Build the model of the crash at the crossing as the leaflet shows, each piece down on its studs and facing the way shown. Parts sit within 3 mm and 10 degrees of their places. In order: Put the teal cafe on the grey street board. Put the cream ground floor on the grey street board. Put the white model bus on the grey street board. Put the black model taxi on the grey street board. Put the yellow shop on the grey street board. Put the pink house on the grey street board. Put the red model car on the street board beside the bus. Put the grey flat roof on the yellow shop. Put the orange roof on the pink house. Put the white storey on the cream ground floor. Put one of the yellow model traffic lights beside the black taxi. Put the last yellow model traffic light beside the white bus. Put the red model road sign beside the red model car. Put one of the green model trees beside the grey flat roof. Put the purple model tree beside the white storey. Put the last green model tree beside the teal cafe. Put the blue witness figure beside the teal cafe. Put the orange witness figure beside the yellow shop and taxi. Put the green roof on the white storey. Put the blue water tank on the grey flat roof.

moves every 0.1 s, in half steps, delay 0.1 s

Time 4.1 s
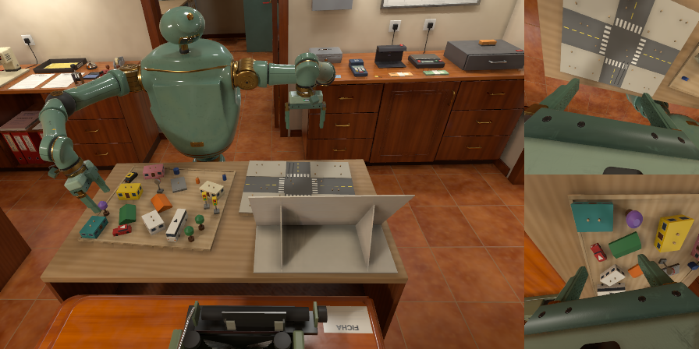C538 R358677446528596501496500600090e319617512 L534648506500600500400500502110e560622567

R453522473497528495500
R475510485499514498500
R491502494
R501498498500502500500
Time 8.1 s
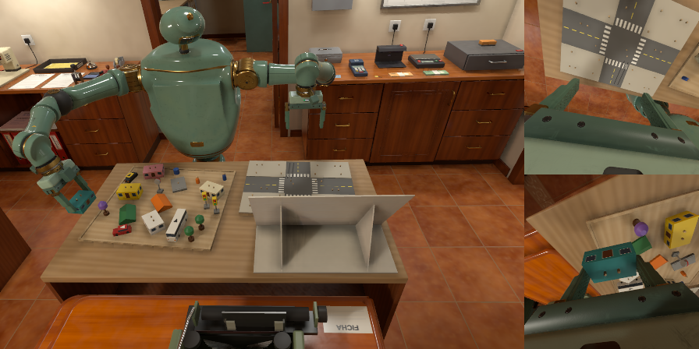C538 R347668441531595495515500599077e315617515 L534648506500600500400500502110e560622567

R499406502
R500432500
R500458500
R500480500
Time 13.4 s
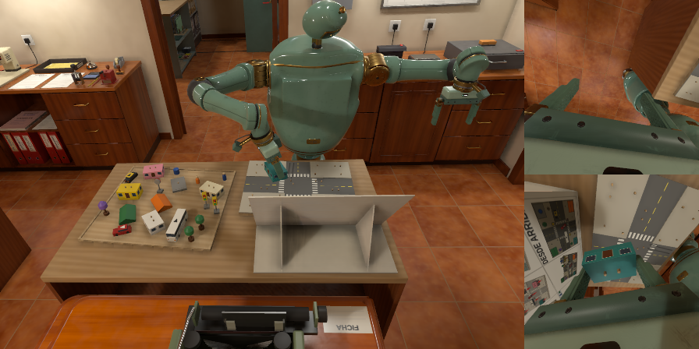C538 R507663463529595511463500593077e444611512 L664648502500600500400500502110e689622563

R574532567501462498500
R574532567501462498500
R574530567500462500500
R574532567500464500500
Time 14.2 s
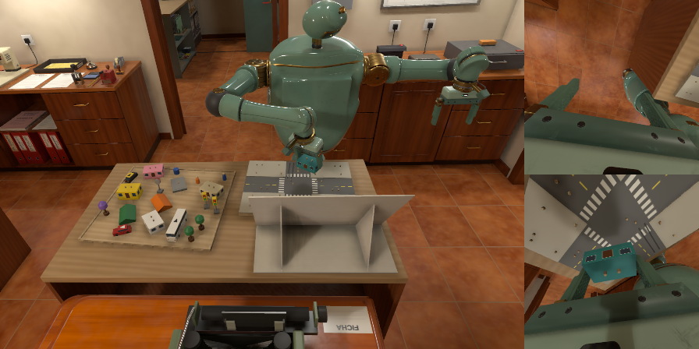C538 R539677491518595525419500559077e460618502 L664648502500600500400500502110e689622563

R572530566500464500500
R570530564500464500500
R572532564501462498500
R569532561501464498500
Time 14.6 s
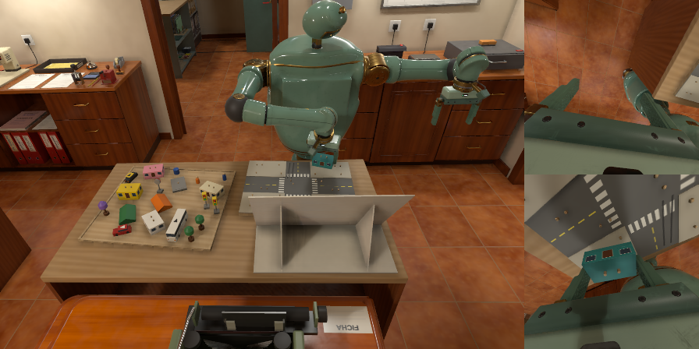C538 R555684504510595529406499535077e476621497 L664648502500600500400500502110e689622563

R565530560500466500500
R553522549500472500500
R538514535499480498500
R520508518499490498500
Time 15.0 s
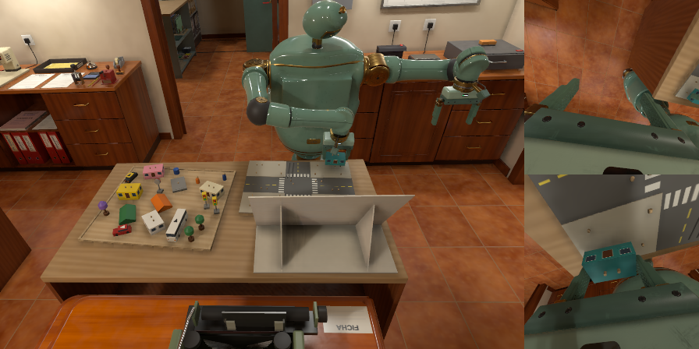C538 R568690516503595531401499512077e494624496 L664648502500600500400500502110e689622563

R507502506
hold
hold
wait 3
R502512499
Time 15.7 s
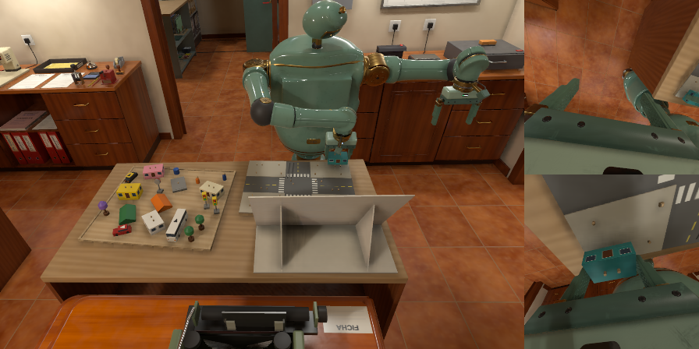C538 R570691517503595530400500509077e497625496 L664648502500600500400500502110e689622563

R507524496
R507520498
R502510499500500500500
R500508500
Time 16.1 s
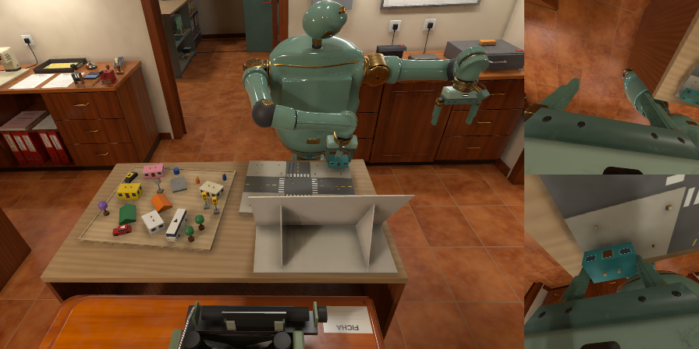C538 R571695516503595530400500509077e499627496 L664648502500600500400500502110e689622563

R499508502
R499510502
R499510502
R499506502
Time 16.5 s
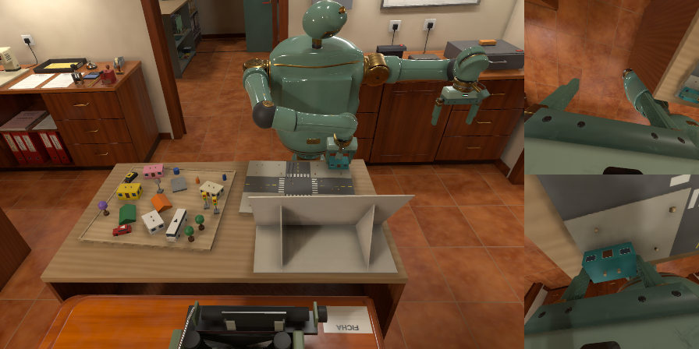C538 R571697516503595530400500509077e499628496 L664648502500600500400500502110e689622563

hold
R499504502500500500500
hold
R500498500
hold
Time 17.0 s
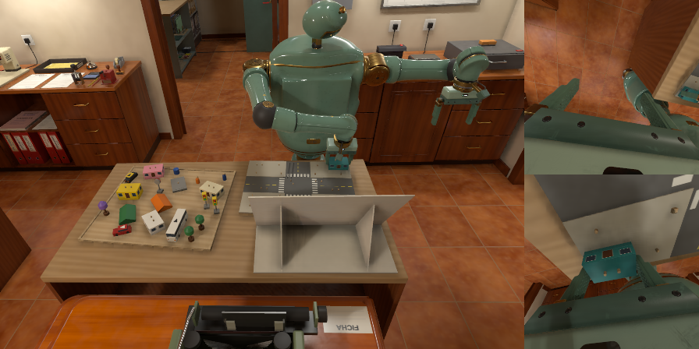C538 R571697516503595531400500509077e499629497 L664648502500600500400500502110e689622563

hold
hold
R499500502500500500514
R499500502500500500513
hold
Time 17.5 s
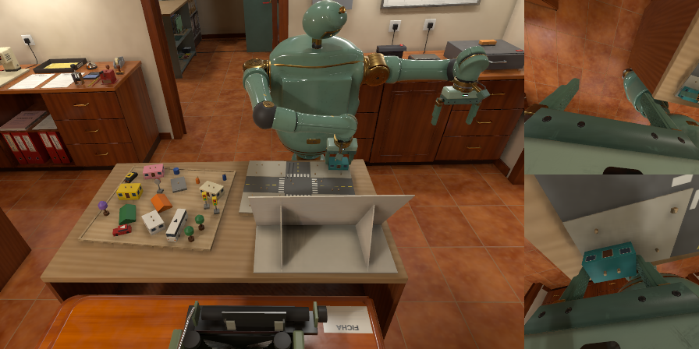C538 R571697516503595531400500509091e499629497 L664648502500600500400500502110e689622563

hold
R500498500
R500488500
R499476502
R496464501
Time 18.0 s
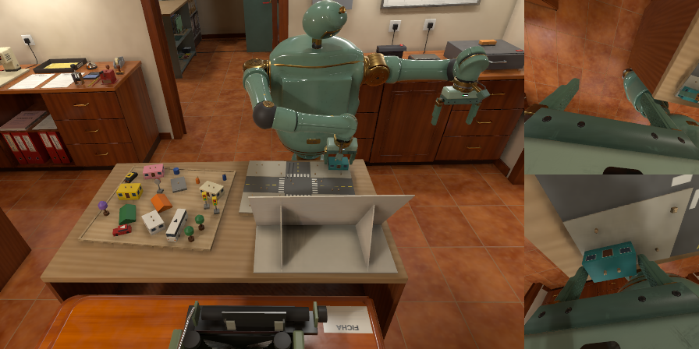C538 R571696516503595531400500509090e499628496 L664648502500600500400500502110e689622563

R492454500500504500500
R469460492500514500500
R440474484498528499500
R417488478498538501500
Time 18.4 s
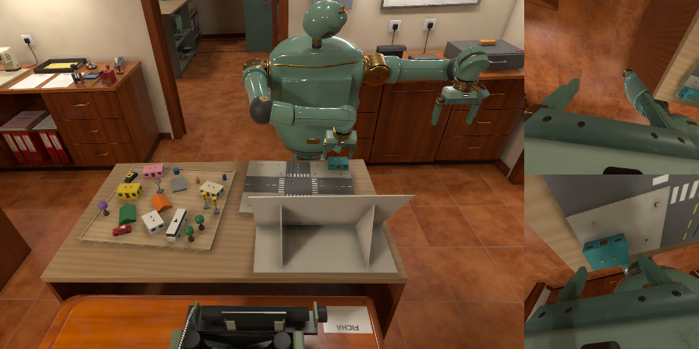C538 R568688516504595530401500514090e495623496 L664649502500600500400500502110e689622563

R403496475498544501474
R398498471498548501500
R394500472498548501500
R394500472497548503500
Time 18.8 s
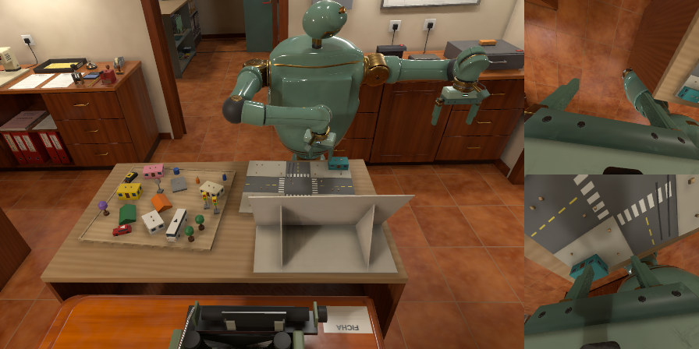C538 R548686510513596525410501544064e470623498 L664648502500600500400500502110e689622563

R395502473499548504500
R396502471499548504500
R394500470499548504500
R394500470497546503500
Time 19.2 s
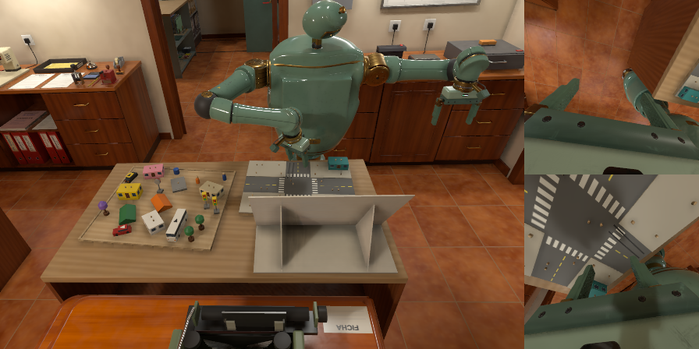C538 R526687505520596518431500573064e446622510 L664648502500600500400500502110e689622563

R394500470497546505500
R394500470498548506500
R394500470499548504500
R392500470499548504500
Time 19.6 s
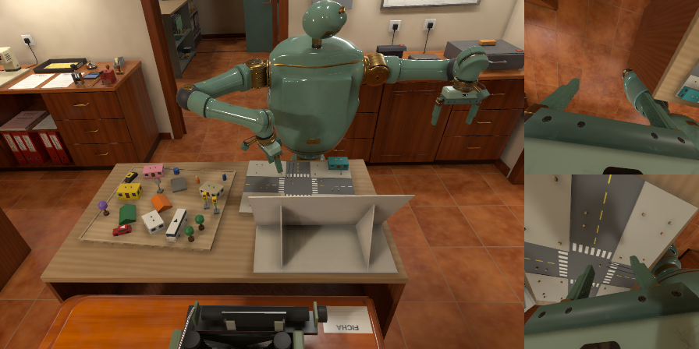C538 R503687499522597509461500592064e428622527 L664648502500600500400500502110e689622563

R392500470499548504500
R392500470501548504500
R394500470500548506500
R394500470500548506500
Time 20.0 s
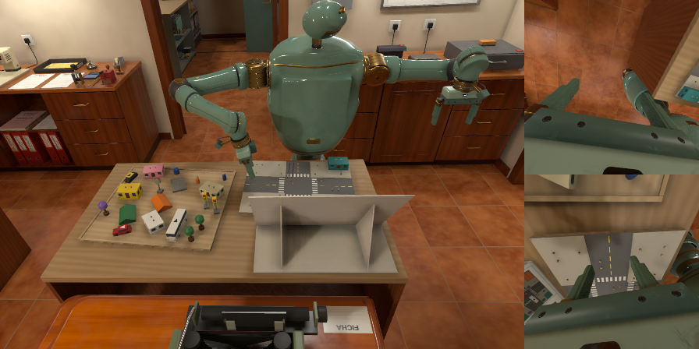C538 R480687493522598501496500600064e419622543 L664648502500600500400500502110e689622563

R392500470501546504500
R394502472501546504500
R397504473499546504500
R417508478499536504500
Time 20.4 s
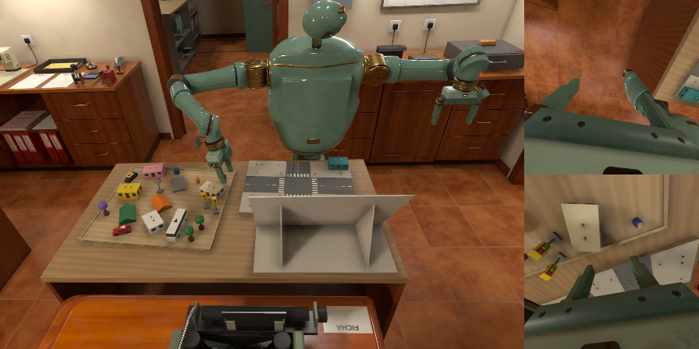C538 R457687487518598495530499595064e415622553 L664648502500600500400500502110e689622563

R442514485501526502500
R469514492501514502500
R490508497
hold
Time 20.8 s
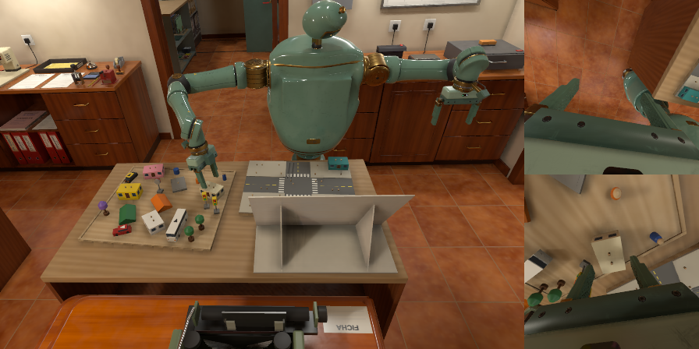C538 R444689484515598492549499587064e414622556 L664648502500600500400500502110e689622563

hold
R500500500
hold
hold
R502508501
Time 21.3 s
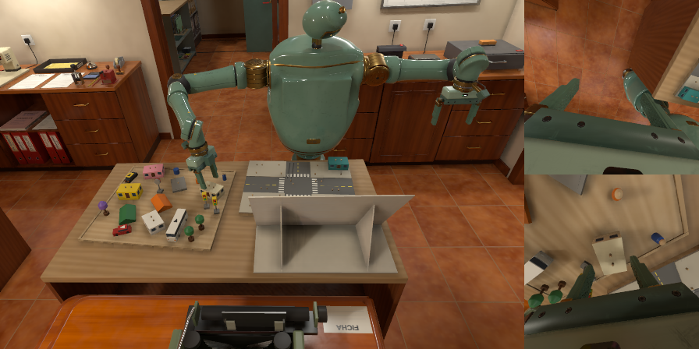C538 R443690483515599492549500587064e414622556 L664648502500600500400500502110e689622563

R504520499
R504532499
R502540499
R502534499
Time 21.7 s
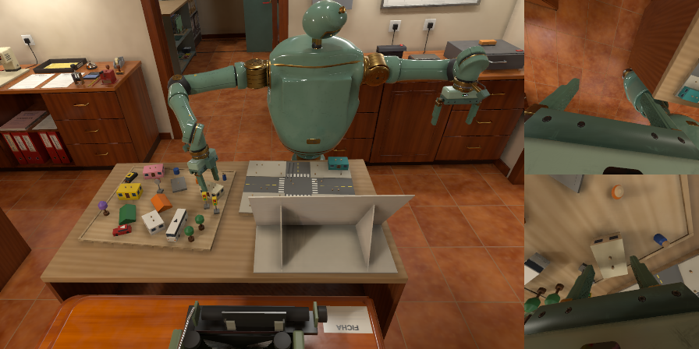C538 R444694483515599492549500587064e415623555 L664648502500600500400500502110e689622563

R500520500498500499500
R499508502
hold
hold
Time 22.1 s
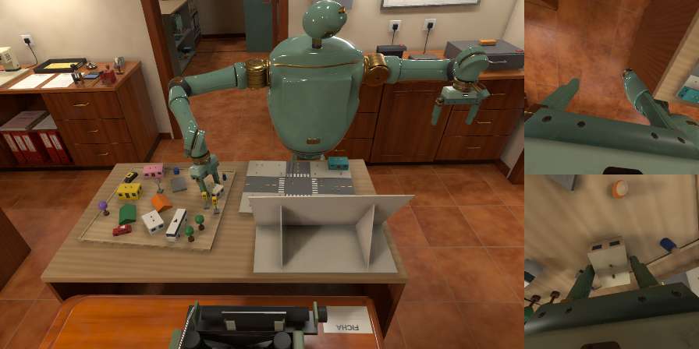C538 R444699483515599491549500587064e415625554 L664648502500600500400500502110e689622563

R500498500500500500477
hold
hold
hold
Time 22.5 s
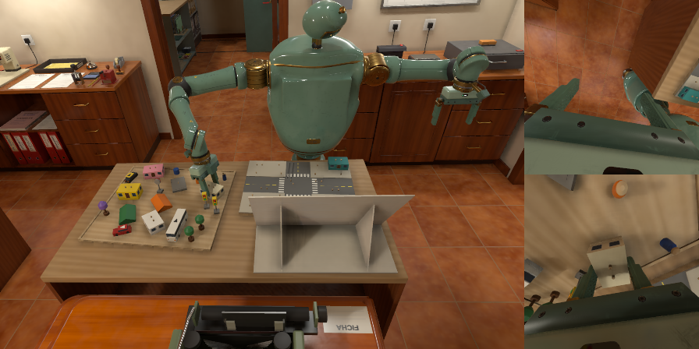C538 R444699483515599491549500587052e415625554 L664648502500600500400500502110e689622563

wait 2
R502484499
R511468499500498500500
R537452493500496500500
R566446486500494500500e508480469
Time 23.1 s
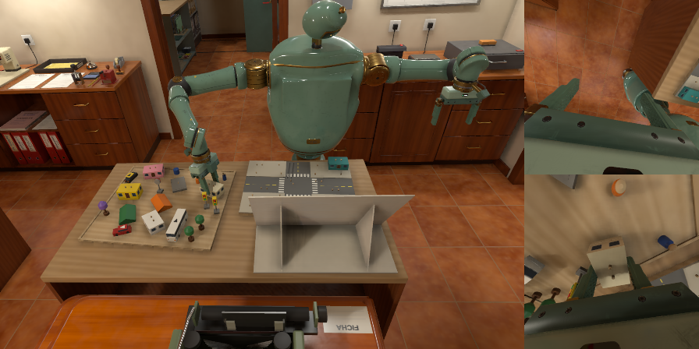C538 R445696483515598491549500587052e415624554 L664648502500600500400500502110e689622563

R588456479500490500500e518486447
R604472475500488500500e526492432
R610488475500490500500
R610492475500490500500
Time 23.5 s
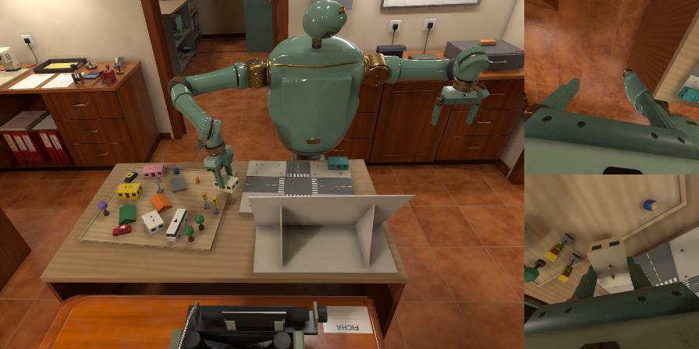C538 R463687478515599493543500590052e418621544 L664648502500600500400500502110e689622563

R609496477501488498500
R610498475499488498500
R610498475498490499500
R610498475498490499500
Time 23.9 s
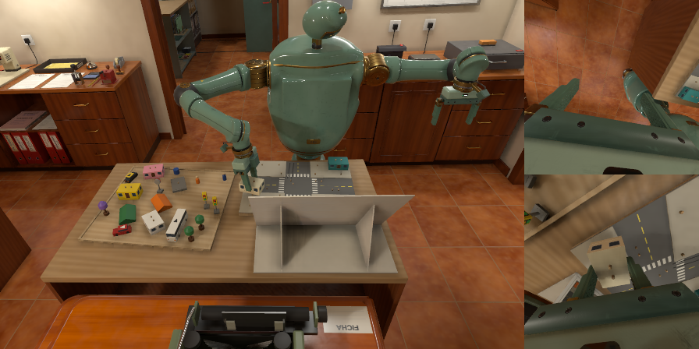C538 R486686472516599494535500594052e428622527 L664648502500600500400500502110e689622562

R612500475501488498500
R612500475501488498500
R610498475498488499500
R610496475498490499500
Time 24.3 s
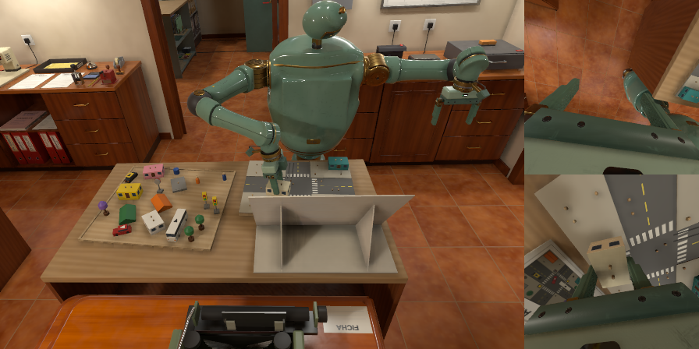C538 R510687467516599496527499596052e444623511 L664648502500600500400500502110e689622562

R610498475498490499500
R610498475499488498500
R610500473499488498500
R608502472498490499500
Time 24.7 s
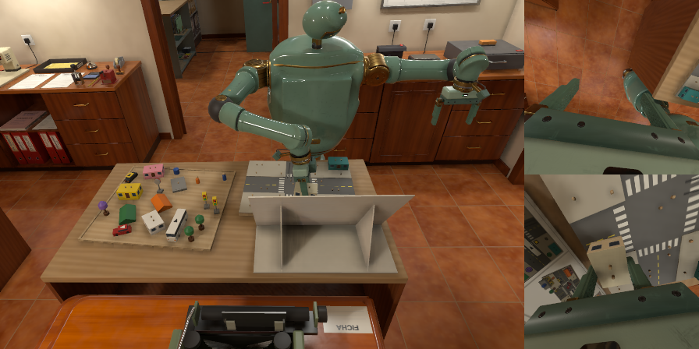C538 R534687461517599497519500598052e464624500 L664648502500600500400500502110e689622562

R606506474498490499500
R601510477498490499500
R577516481498492499500
R551520486498494499500
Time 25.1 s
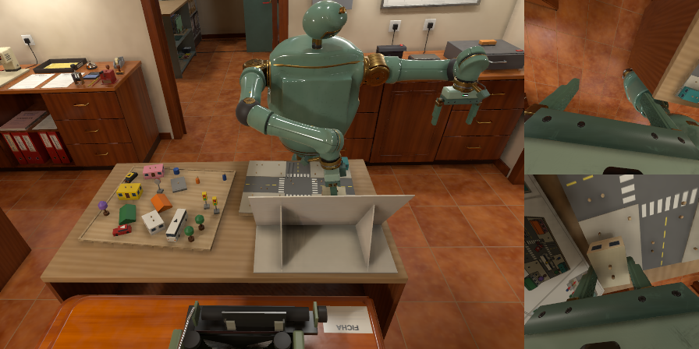C538 R557688455517599499512499599052e488625496 L664648502500600500400500502110e689622562

R523516491
R505506497
R498500499
hold
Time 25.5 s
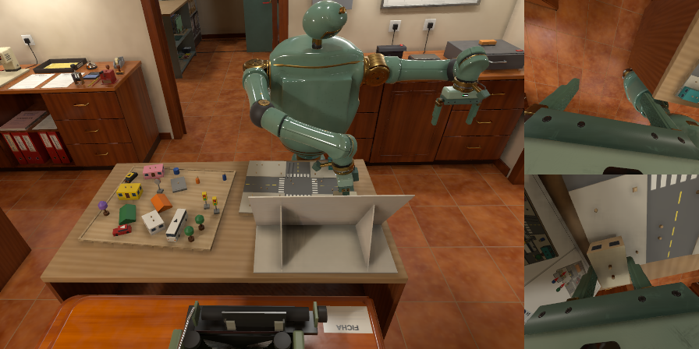C538 R564691453517599498509500600052e496627496 L664648502500600500400500502110e689622562

hold
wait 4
R498498501
hold
R498498499
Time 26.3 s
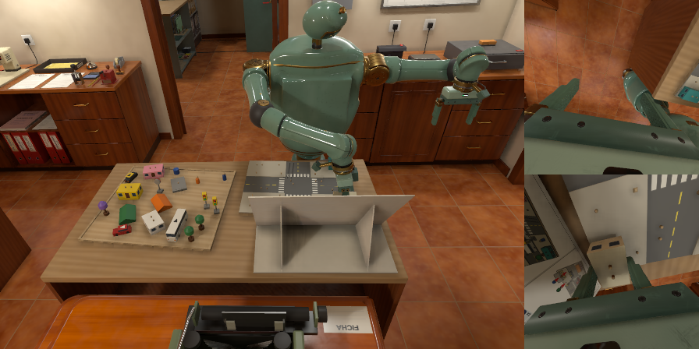C538 R563691453517599498509500600052e496627496 L664648502500600500400500502110e689622562

hold
hold
R502508499
R503514497
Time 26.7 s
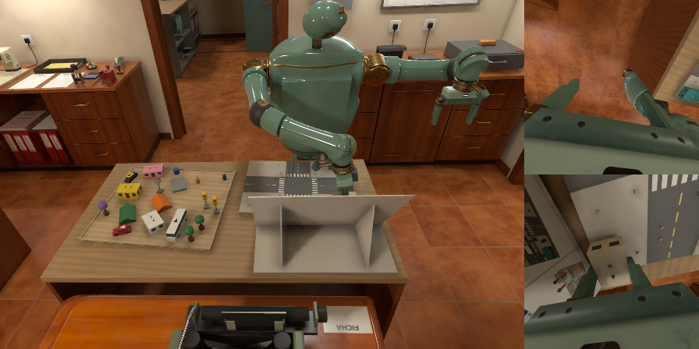C538 R563691453517599498509500600052e496627496 L664648502500600500400500502110e689622562

R502514499
R500508500
R500506500
R500508500
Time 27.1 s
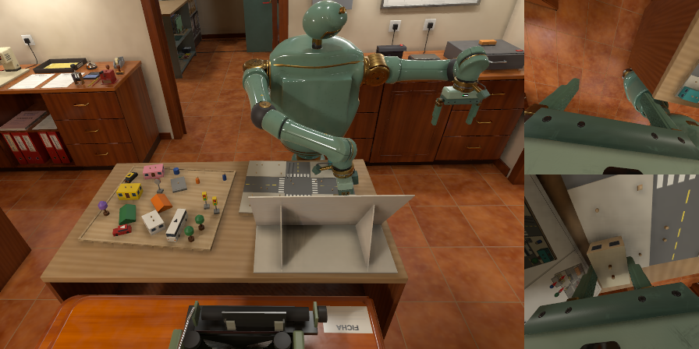C538 R564694452517599498509500600052e497629496 L664648502500600500400500502110e689622562

R499510502
R498514501
R498510499
hold
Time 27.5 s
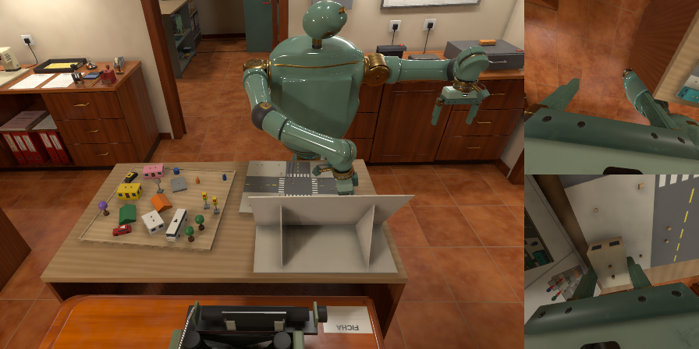C538 R564696452517598498509500600052e498630496 L664649502500600500400500502110e689622563

hold
hold
R500500500
hold
hold
hold
R500498500
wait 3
R500500500500500500515
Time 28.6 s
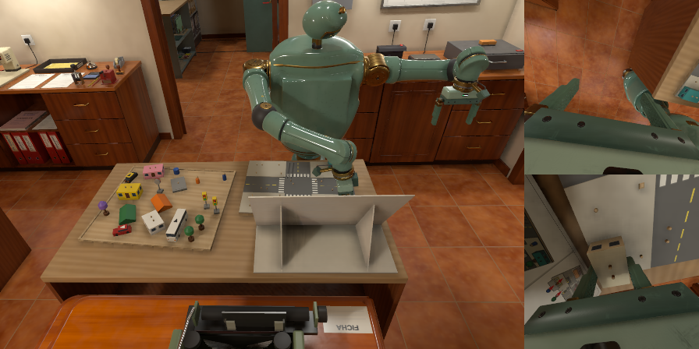C538 R564696452517599498509500600052e498630497 L664648502500600500400500502110e689622562

R500500500500500500513
hold
R499498502
R499496502
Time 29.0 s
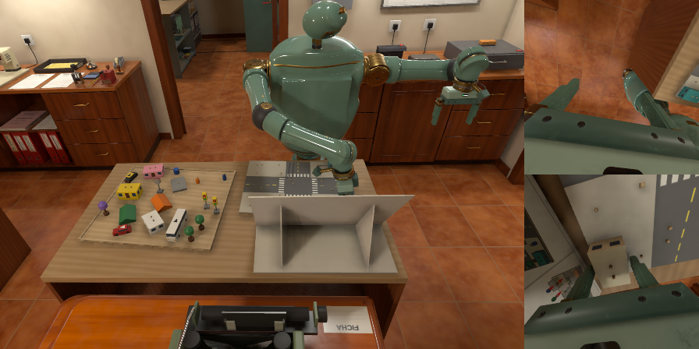C538 R564696452517599498509500600065e498630497 L664648502500600500400500502110e689622562

R498486501
R496470501
R488448499500502500500
R476434498501508498500
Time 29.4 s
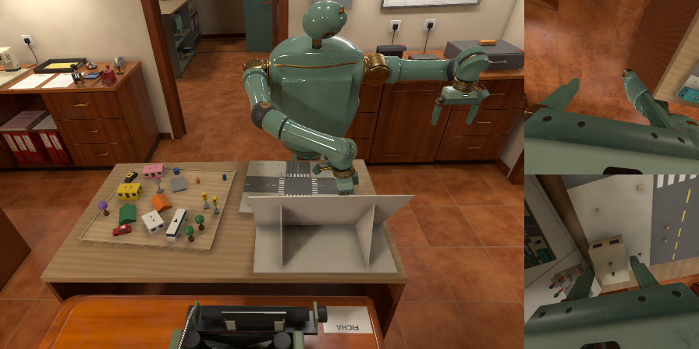C538 R564693452517599498509500600065e497628496 L664648502500600500400500502110e689622562

R445438496501518498500
R417454493501526498500
R397470490501532498500
R391484490501536498480
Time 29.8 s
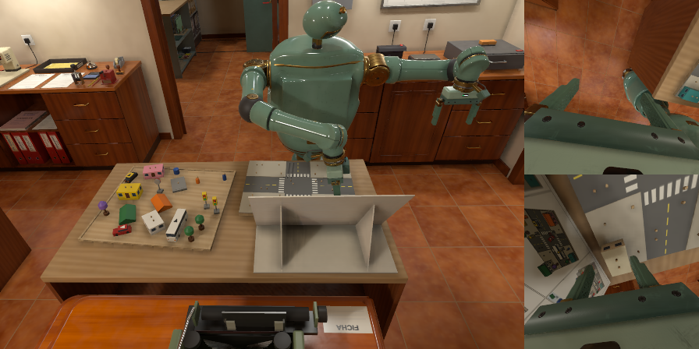C538 R553681451518598496521500598065e485621496 L664648502500600500400500502110e689622562

R389494490499536498500
R387498489499536498500
R387500489501536496500
R387500489501536498500
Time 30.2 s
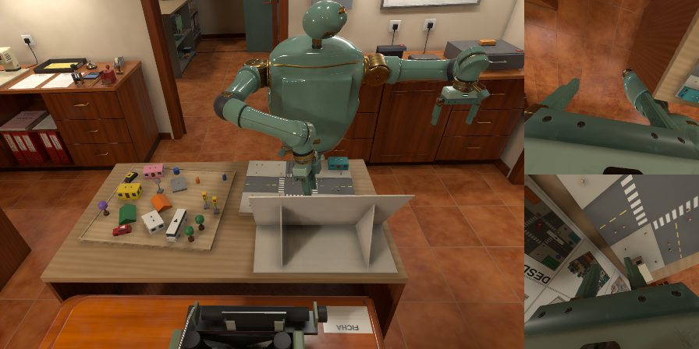C538 R530679449518598490546501589045e464620500 L664648502500600500400500502110e689622563

R390500488499534498500
R390500488499534498500
R389500490499536498500
R389498490498536499500
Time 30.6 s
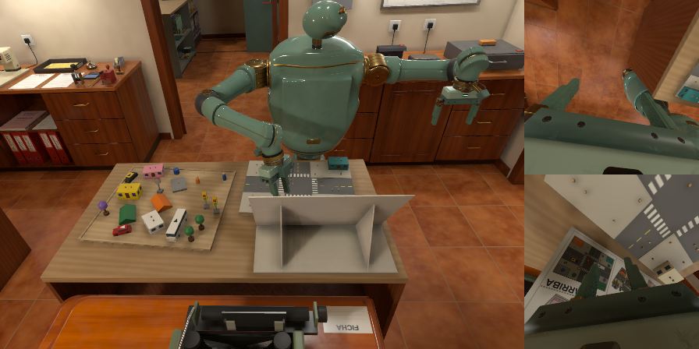C538 R506679447517597484567500574045e447621509 L664648502500600500400500502110e689622563

R389498490498536499500
R390498488498536499500
R390500488498536499500
R387500489496536499500
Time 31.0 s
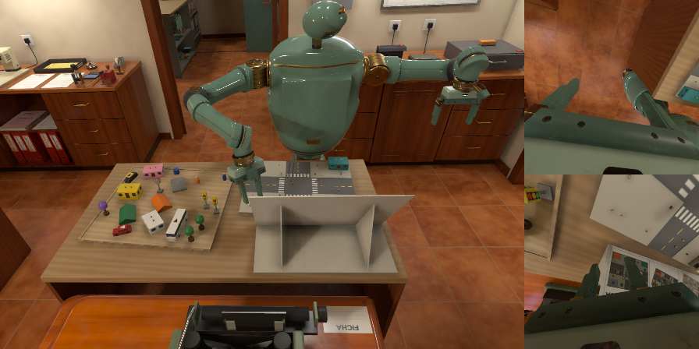C538 R482679445514597479585500553045e436621518 L664648502500600500400500502110e689622563

R387498489496536499500
R387498489498534499500
R389500490498534499500
R389502490496536499500
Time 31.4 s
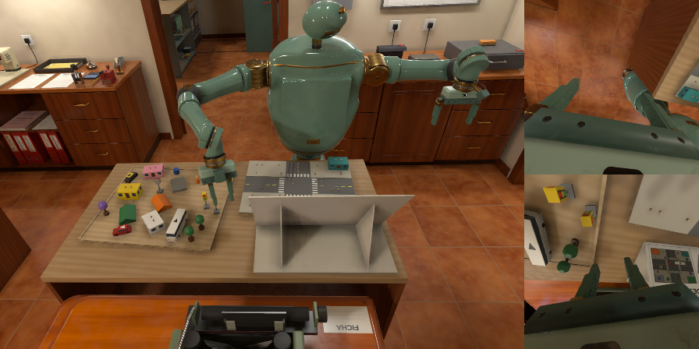C538 R458679443508596474596500529045e429622525 L664648502500600500400500502110e689622563

R387502489496536501500
R387508489498536501500
R395520489498534501500
R407534492498530501500
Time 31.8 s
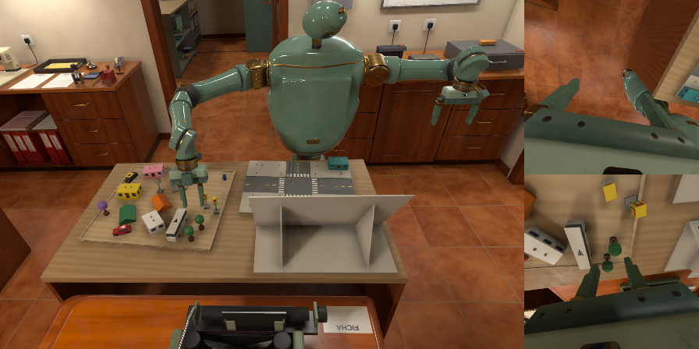C538 R433680441501596471600500503045e427623529 L664648502500600500400500502110e689622563

R437540496498520501500
R466540497498510501500
R488524497498504501500
hold
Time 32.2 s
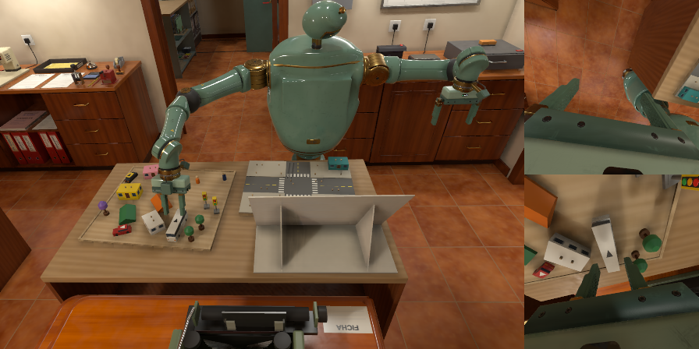C538 R419688440496595470599500487045e428627528 L664648502500600500400500502110e689622562

R502500501
hold
hold
hold
hold
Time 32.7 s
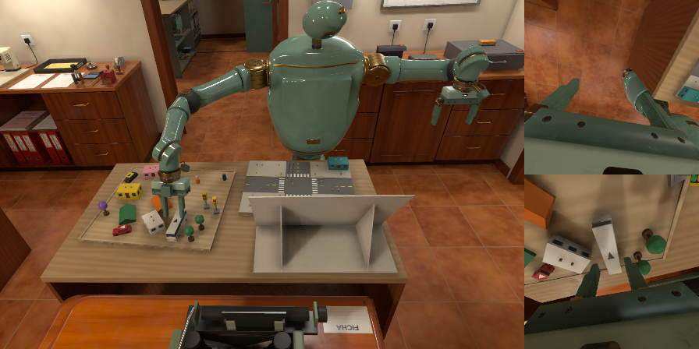C538 R418689440496595469599500487045e428627528 L664648502500600500400500502110e689622562

R500510500
R500522500
R500534500
R500538500
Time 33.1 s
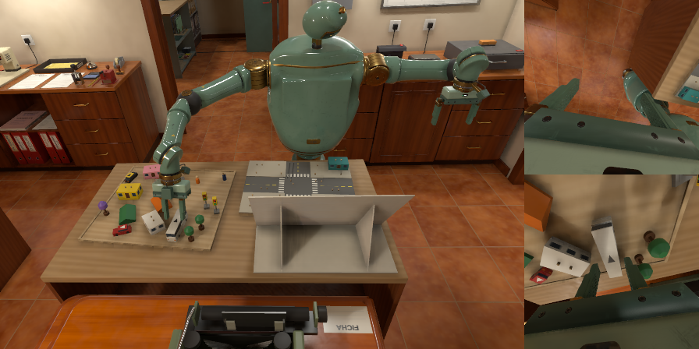C538 R418692440496595469599500487045e428628527 L664648502500600500400500502110e689622562

R500532500
R500520500
hold
hold
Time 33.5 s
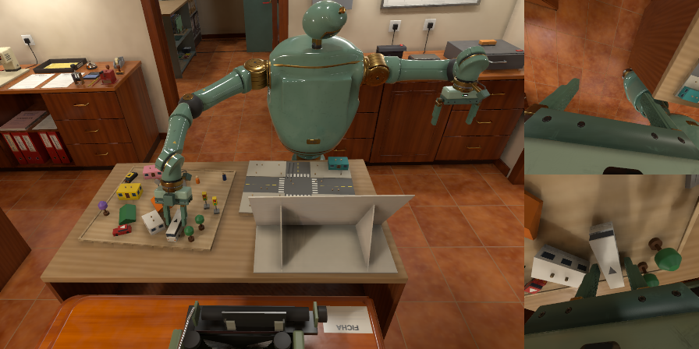C538 R418698439496595469599500487045e429631527 L664648502500600500400500502110e689622562

hold
R500500500500500500477
hold
hold
R499498502
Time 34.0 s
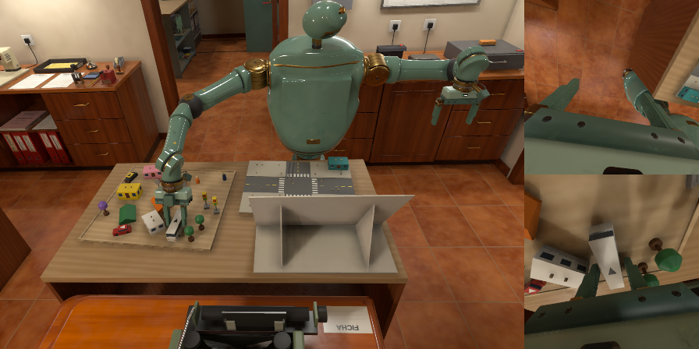C538 R418698439496595469599500487045e429632526 L664648502500600500400500502110e689622562

hold
hold
hold
hold
R500484500
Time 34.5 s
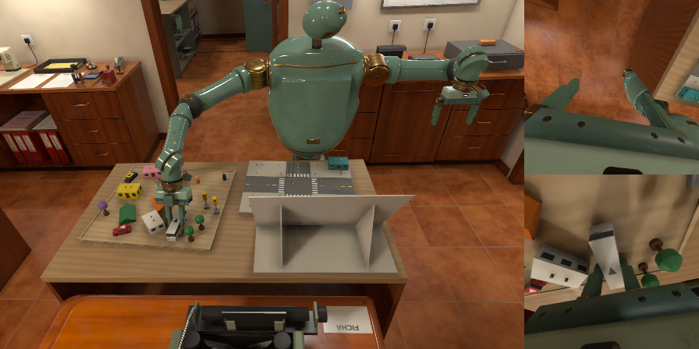C538 R418698439496595469599500487031e429632527 L664648502500600500400500502110e689622562

R502464501
R505434503500498500500
R513412507500496500500
R531410516500488500500
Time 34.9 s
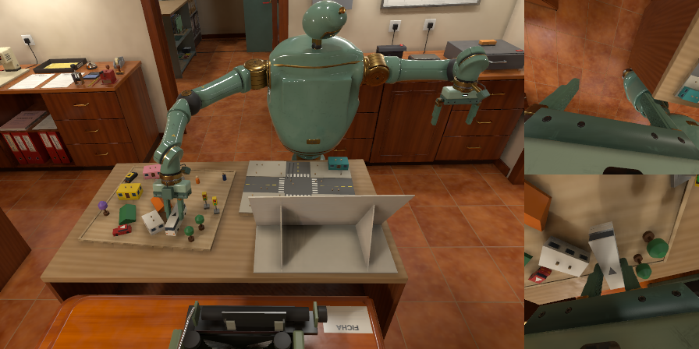C538 R419689440496595469599500488031e428628528 L664648502500600500400500502110e689622562

R554426524500480500500
R578454533502472501500
R597480540502466499500
R606494544501462498500
